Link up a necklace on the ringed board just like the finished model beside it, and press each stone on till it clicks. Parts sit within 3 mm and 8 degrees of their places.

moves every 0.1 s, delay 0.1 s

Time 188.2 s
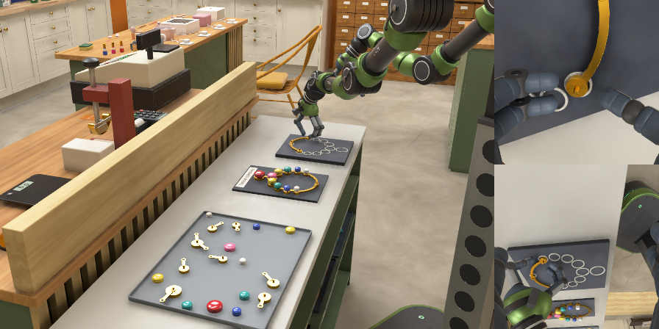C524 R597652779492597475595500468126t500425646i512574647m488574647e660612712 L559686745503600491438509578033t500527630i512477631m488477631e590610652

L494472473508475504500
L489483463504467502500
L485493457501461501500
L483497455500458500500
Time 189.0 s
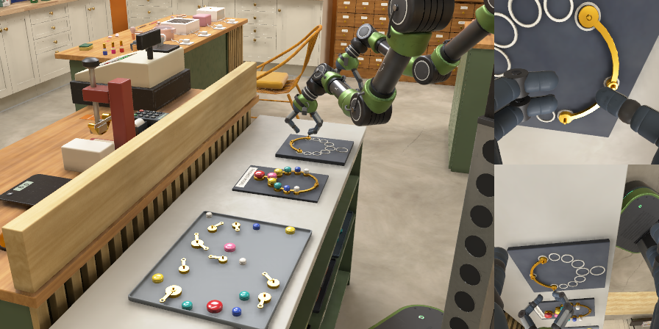C524 R597652779492597475595500468126t500425646i512574647m488574647e660612712 L551677720499600503400499509030t500525630i512477631m488477631e593625632

L484500452513457502500
L483500453517457503500
L483501453520457503500
L484501452522458502500
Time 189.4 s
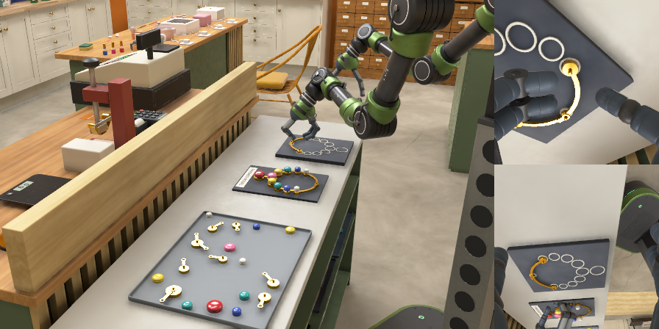C524 R597652779492597475595500468126t500425646i512574647m488574647e660612712 L546677705492598518409500459030t500525630i512477631m488477631e595632618

L485501452523459501500
L485501451523460499500
L485500452521460497500
L485500452520461495500
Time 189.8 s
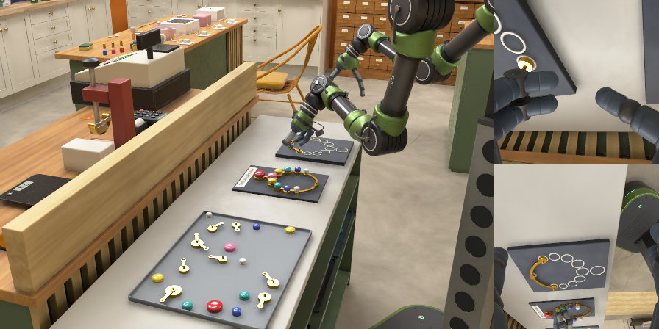C524 R597652779492597475595500468126t500425646i512574647m488574647e660612712 L539677686476589538444520419030t500525630i512477631m488477631e599637602

L484500454519462494500
L484500454518462492500
L484500455516463491500
L485500454515463490500
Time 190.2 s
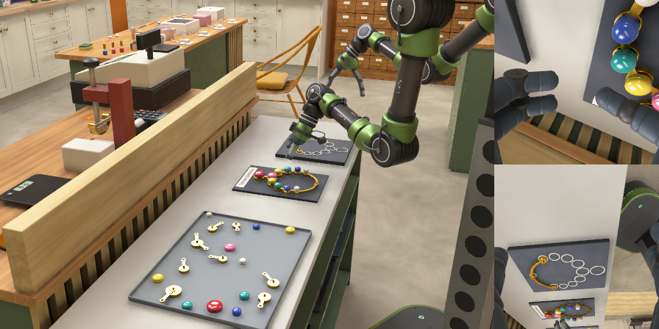C524 R597652779492597475595500468126t500425646i512574647m488574647e660612712 L534677673465583544481540410030t500525630i512477631m488477631e603638591

L485500455515463490500
L485500454514463489500
L484500454514464489500
L484500453514464489500
